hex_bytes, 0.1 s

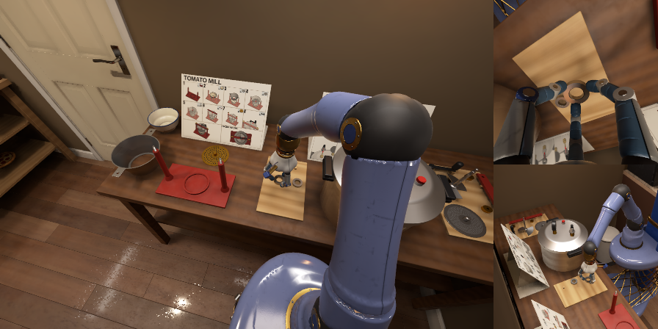R 125 633 445, 1 100 0, -31 0 95, 36, tips 0 -24 147, 23 13 146, -24 14 147. Base. Camera 734, 0 78 63, 100 0 0

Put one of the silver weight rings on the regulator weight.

7F98007627FB7FF7B8D97800800800800800800800800800800800800
